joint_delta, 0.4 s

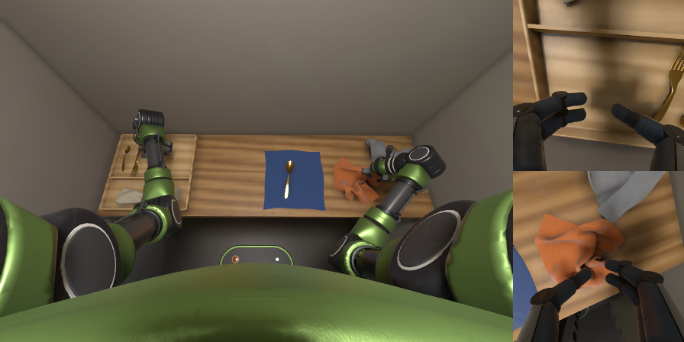R joints 42 1 104 33 -108 70, 422 -460 126, 14 -21 -97, -28 -95 17, 18, tips 0 -19 145, 12 17 147, -12 17 147. L joints 16 17 75 -34 -82 -105, 552 412 75, 0 -8 -100, 2 100 -8, 30, tips 0 24 129, 12 -23 131, -12 -23 130. Torso joints 794. Base. Head 0 66. Camera 93 0 916, 41 0 -91, 0 -100 0

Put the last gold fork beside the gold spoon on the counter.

Rt500500500i500500500m500500500 L579630288468628475499t500500500i500500500m500500500 B500500500 E500500
